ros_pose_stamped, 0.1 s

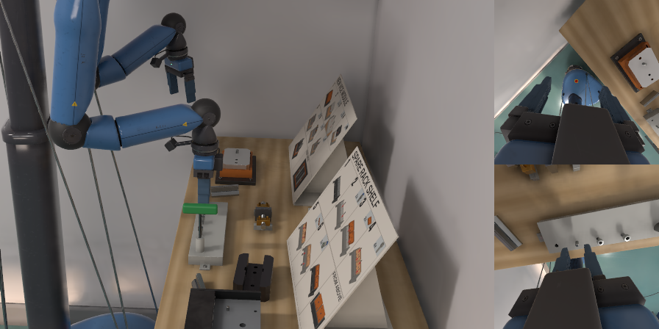R 328 -169 938, 0 0 -100, -15 -99 0, 30. L 295 333 1051, 12 6 -99, 48 -88 0, 94. Base. Camera 205 -1689 1700, 14 90 -40, 99 -13 4
right_pose: {position: {x: 0.3278, y: -0.1685, z: 0.9384}, orientation: {x: -0.997, y: 0.074, z: 0.002, w: 0.001}}
right_gripper: {position: 0.0297}
left_pose: {position: {x: 0.2955, y: 0.3334, z: 1.0507}, orientation: {x: -0.967, y: -0.247, z: -0.064, w: 0.015}}
left_gripper: {position: 0.0940}
base: {forward: 0.0000, left: 0.0000, turn_left: 0.000}

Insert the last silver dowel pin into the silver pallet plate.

right_pose: {position: {x: 0.3279, y: -0.1690, z: 0.9358}, orientation: {x: -0.997, y: 0.074, z: 0.002, w: 0.002}}
left_pose: {position: {x: 0.2958, y: 0.3335, z: 1.0506}, orientation: {x: -0.967, y: -0.247, z: -0.064, w: 0.015}}
base: {forward: -0.0001, left: -0.0001, turn_left: 0.000}
